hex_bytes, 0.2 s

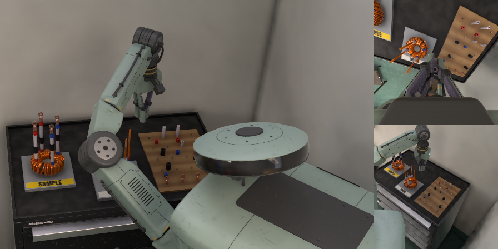R -27 1040 1568, 0 100 1, 80 -1 60, 6. Base. Camera 1244, 6 56 83, 99 -10 0

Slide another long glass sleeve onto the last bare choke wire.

7A76957E5800800800FFF800800800
